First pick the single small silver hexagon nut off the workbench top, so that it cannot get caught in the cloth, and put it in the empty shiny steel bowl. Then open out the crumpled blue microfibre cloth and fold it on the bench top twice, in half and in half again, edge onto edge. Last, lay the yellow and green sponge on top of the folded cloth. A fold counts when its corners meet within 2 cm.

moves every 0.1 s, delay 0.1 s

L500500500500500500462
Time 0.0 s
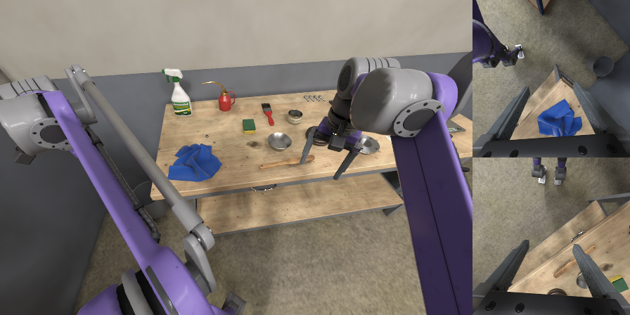C548 R554598330500600500419500559080e541559232 L408605327500600500419500559080e479556253

L502502505500499500500
L506506514500498500500
L512511526501497500500
L517515537501496500500
L520518544501494500500
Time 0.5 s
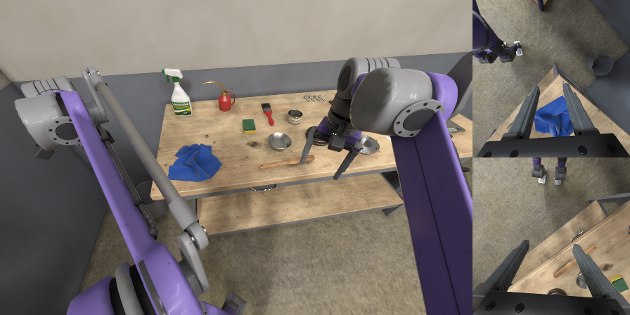C548 R554598330500600500419500559080e541559232 L412609336500600501417500556042e477555253

L522520549502494499500
L523521551502494499500
L523521550502493499500
L523521550502493499500
L523521551502494499500
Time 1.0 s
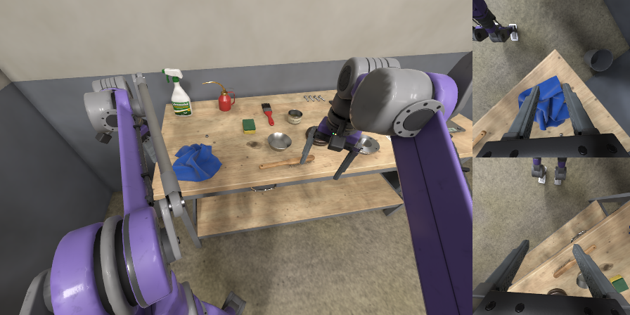C548 R554598330500600500419500559080e541559232 L426621365500600503410499544042e466555268

L523521551502494500500
L523520551502493500500
L523519551502493499500
L524518551502494499500
L524516552503494499500
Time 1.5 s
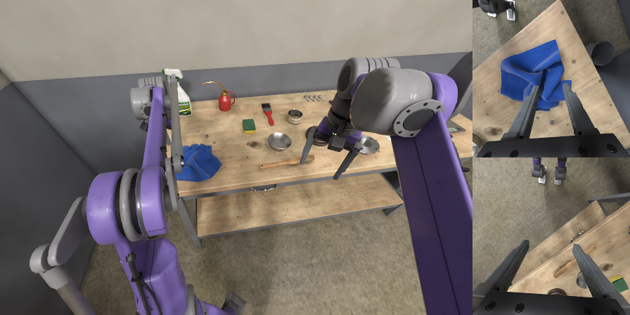C548 R554598330500600500419500559080e541559232 L439632393500600505406499533042e462561289

L524513553503493499500
L524509553503493499500
L524506554504493498500
L524507554505493498500
L524509553504494499500
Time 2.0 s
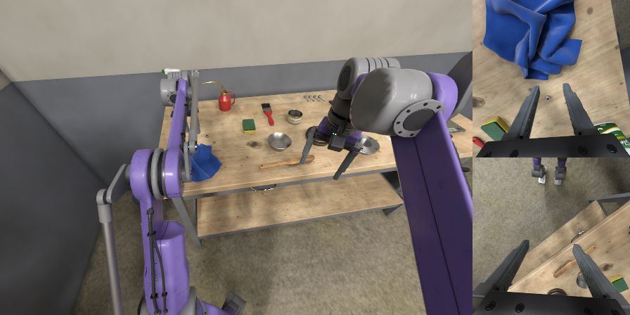C548 R554598330500600500419500559080e541559232 L452637423502599511402499520042e461576312

L521517546502495499500
L516529535500496499500
L510531522499497500500
L504525511498498500500
L502515504
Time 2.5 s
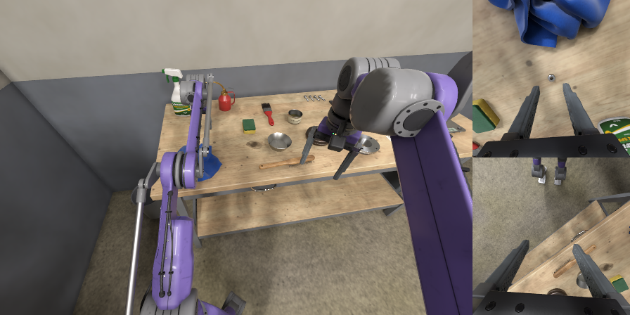C548 R554598330500600500419500559080e541559232 L460650439501599510401500513042e462598329

L501506501
L500501500
hold
hold
L499503500499505500500
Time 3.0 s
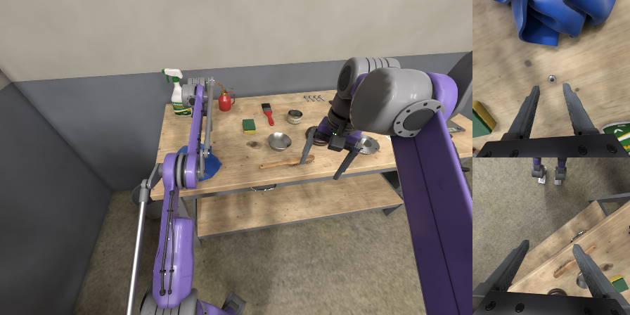C548 R554598330500600500419500559080e541559232 L460652440502599510401500513042e462598330

L499506500499511500500
L499510500500517500500
L499513500500523500500
L499514500500521500500
L499515500500515500500
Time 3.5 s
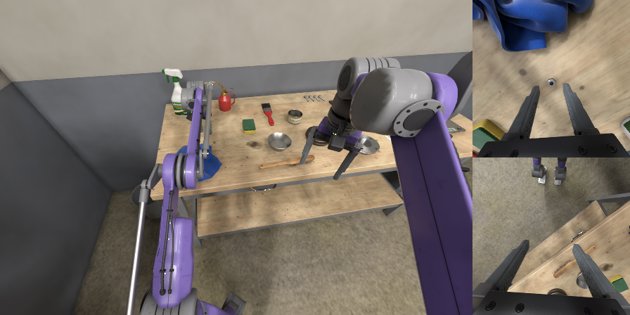C548 R554598330500600500419500559080e541559232 L459658440505600509410500543042e461600331

L499514500500509500500
L500512500
L500508500
L500504500
hold
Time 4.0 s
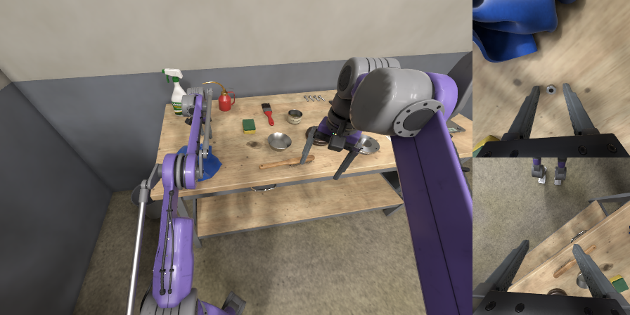C548 R554598330500600500419500559080e541559232 L459663440505600508414500550042e461599330

hold
L500500500500500500460
L500500500500500500460
L500500500500500500460
L500500500500500500464
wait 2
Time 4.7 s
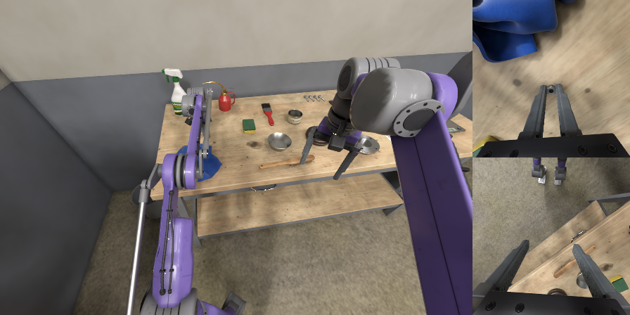C548 R554598330500600500419500559080e541559232 L459663440505600508414500550015e461599330

hold
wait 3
L500490500501500500500
L500479500503500499500
L501466499504500498500
L506458499505500497500
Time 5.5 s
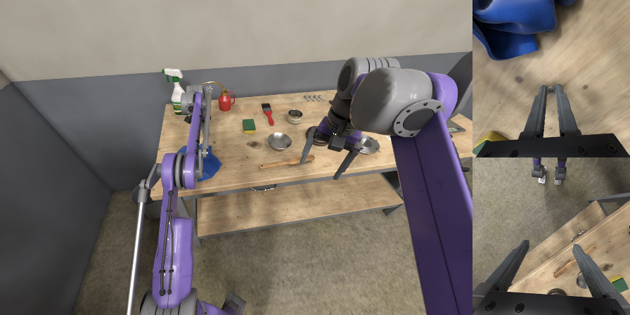C548 R554598330500600500419500559080e541559232 L459657440506599511414500551015e461596328

L521460496504499497500
L537469493503499498500
L548483491501499499500
L553494490500498500500
L554499490
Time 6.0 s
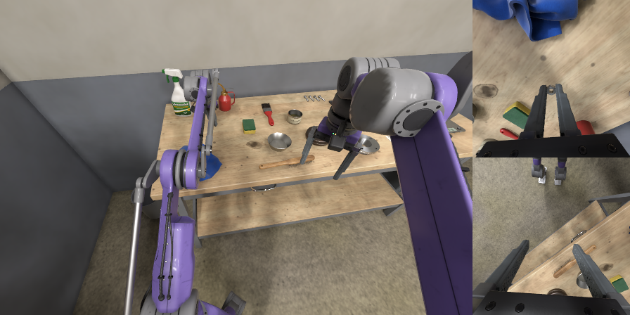C548 R554598330500600500419500559080e541559232 L476641436509598516413500549015e468588323

L554500490499498501500
L554500490
L554500490500499500500
L554500489501498499500
L554500489501498499500
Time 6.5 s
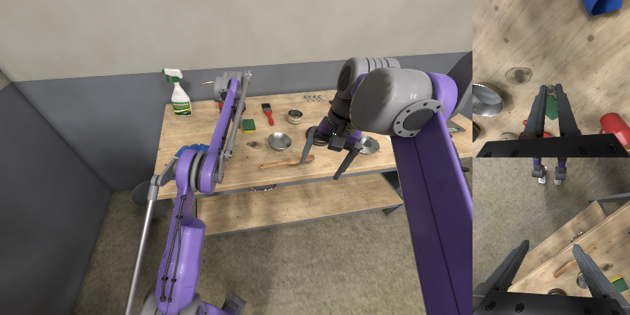C548 R554598330500600500419500559080e541559232 L506641430508598516411499546015e479587319

L555500490501498499500
L555501490502499499500
L554501490502499498500
L553501490502498498500
L549506490502498499500
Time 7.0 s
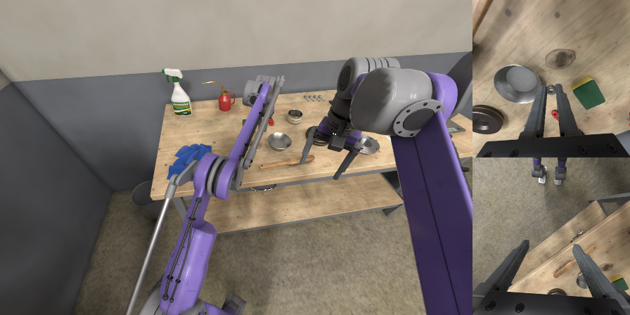C548 R554598330500600500419500559080e541559232 L536641425509598519410500543015e491591318

L543512491502499499500
L528516495
L513517498
L504511499
hold
